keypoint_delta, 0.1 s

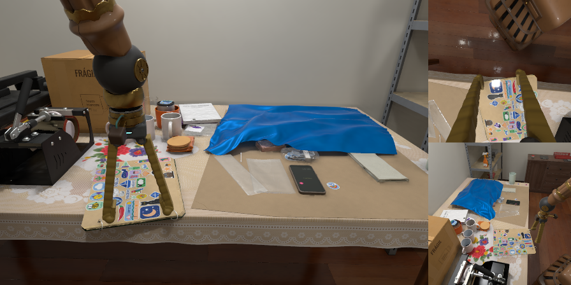R -169 405 518, 0 100 0, -98 0 -22, 105. Camera 462, 0 41 91, 100 -1 0

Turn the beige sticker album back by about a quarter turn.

R501507496
